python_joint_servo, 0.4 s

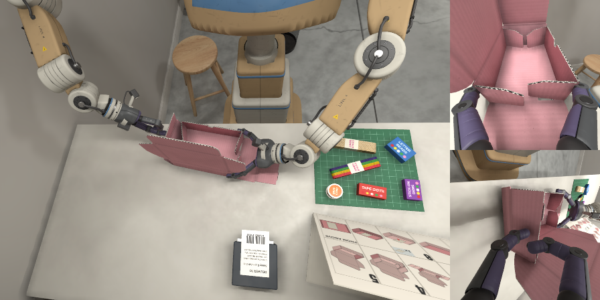R joints 85 68 -109 97 -41 27 42, 374 -303 919, 10 64 -76, 12 75 65, 0, tips 0 1 146, 0 11 108. L joints 62 2 -113 41 -7 45 145, 413 -77 844, -14 -88 -45, -99 15 0, 126, tips 0 80 141, 0 -78 142. Torso joints 551. Base. Camera 659 20 1573, -33 -16 -93, -8 99 -15
right.servo_j([1.490, 1.189, -1.899, 1.698, -0.709, 0.469, 0.742])
right.gripper.move(0.000)
right.move_thumb(0.000, 0.001, 0.146)
right.move_index(0.000, 0.011, 0.108)
left.servo_j([1.089, 0.030, -1.969, 0.708, -0.117, 0.790, 2.527])
left.gripper.move(0.126)
left.move_thumb(0.000, 0.080, 0.141)
left.move_index(0.000, -0.078, 0.142)
torso.move(0.551)
base.move(0.000, 0.000, 0.000)

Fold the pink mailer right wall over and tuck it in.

right.servo_j([1.487, 1.180, -1.888, 1.719, -0.706, 0.451, 0.766])
right.move_thumb(0.000, 0.001, 0.147)
right.move_index(0.000, 0.011, 0.109)
left.servo_j([1.075, 0.020, -1.970, 0.687, -0.114, 0.795, 2.524])
left.move_thumb(0.000, 0.055, 0.149)
left.move_index(0.000, -0.039, 0.150)
